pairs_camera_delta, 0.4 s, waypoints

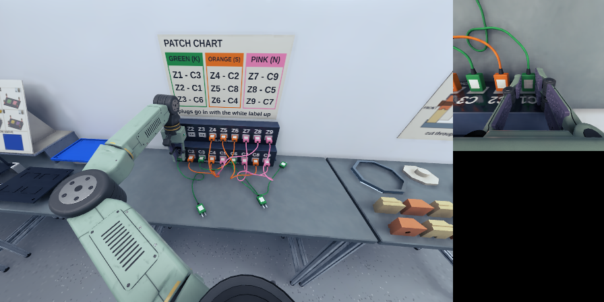R -217 25 699, 0 79 61, -100 -6 7, 24. Base. Camera 1360, 0 -78 -62

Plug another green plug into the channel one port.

position x=+1 y=+2 z=-1 rotation rx=+1.2 ry=+0.1 rz=+0.1 grip=-24 | base forward=+0 left=+0 turn_left=+0.0
